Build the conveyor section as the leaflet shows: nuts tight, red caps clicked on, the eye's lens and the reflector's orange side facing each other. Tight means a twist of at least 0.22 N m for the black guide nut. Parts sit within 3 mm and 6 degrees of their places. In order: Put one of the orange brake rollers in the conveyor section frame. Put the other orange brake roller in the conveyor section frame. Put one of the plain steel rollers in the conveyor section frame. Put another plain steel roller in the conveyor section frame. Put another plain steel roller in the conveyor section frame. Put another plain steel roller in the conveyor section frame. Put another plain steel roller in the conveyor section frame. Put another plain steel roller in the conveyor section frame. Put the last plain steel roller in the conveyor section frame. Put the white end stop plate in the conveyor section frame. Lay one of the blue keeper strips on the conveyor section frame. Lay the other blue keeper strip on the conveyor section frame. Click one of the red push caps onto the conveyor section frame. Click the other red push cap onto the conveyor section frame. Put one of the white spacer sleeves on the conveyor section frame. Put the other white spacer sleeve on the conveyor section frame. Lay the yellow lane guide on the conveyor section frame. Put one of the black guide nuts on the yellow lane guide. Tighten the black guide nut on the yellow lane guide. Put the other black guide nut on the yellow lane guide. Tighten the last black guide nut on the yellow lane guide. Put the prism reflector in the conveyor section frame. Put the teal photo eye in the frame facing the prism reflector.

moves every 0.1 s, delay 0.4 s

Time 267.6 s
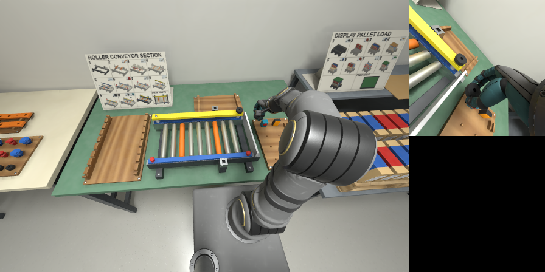C555 R559630369501600500488500599026t513520604i520559605m505558605e538548278

R477496508500463500500
R478496508500463500500
R477496508500463501500
R478496508500463501500
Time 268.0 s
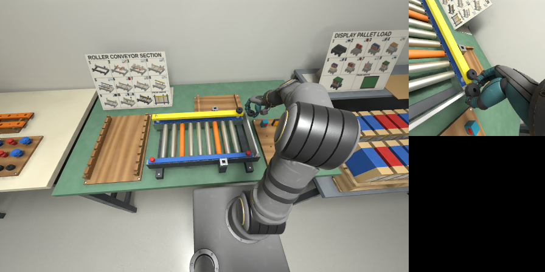C555 R552628371500600500448501585026t513520604i520559605m505558605e539549284

R478497508500463501500
R478498508500463501500
R477498507500463501500e497519530
R478498507500463500500
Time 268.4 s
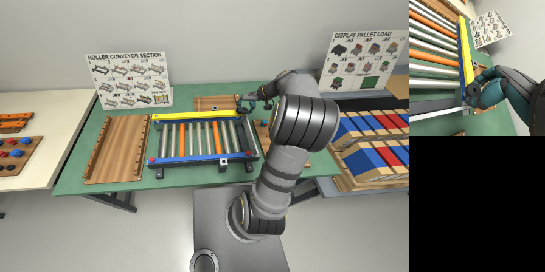C555 R544627374501600500417501556026t513520604i520559605m505558605e539552293

R478499508500463500500
R478499508500464500500
R478500508500464500500
R477501507500464500500
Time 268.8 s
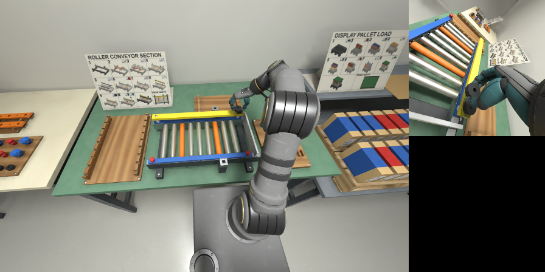C555 R536626376500600500401500516026t513520604i520559605m505558605e540557302

R478502507500464500500
R479503507500465501500
R482504507500469501500
R485506505500476501500
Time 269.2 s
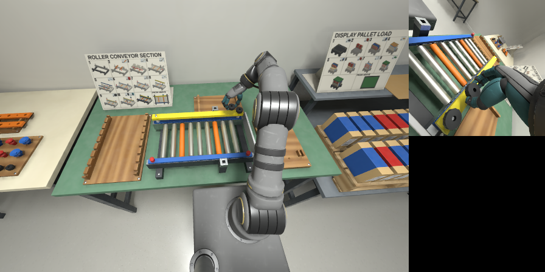C555 R529626379501600500403501474026t513520604i520559605m505558605e538565312

R490506503500484500500
hold
hold
hold
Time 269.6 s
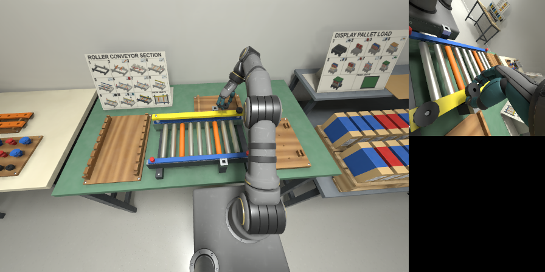C555 R523626381500600500418500442026t513520604i520559605m505558605e536575321

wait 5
B500503500
B500510500
B500521500
B500533500
